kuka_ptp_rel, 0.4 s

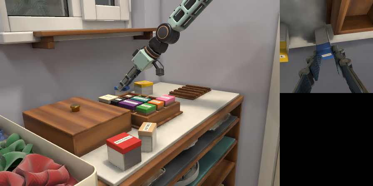R joints 21 51 23 90 -9 1 -18, 764 -1 854, 67 16 -73, -24 97 0, 29. Torso joints 305. Camera 112 670 1080, 62 -74 -27, -77 -64 -3

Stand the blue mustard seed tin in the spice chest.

PTP_REL {A1 0.00, A2 0.06, A3 -0.01, A4 0.02, A5 -0.01, A6 -0.07, A7 -0.01}
GRIP(18.2)
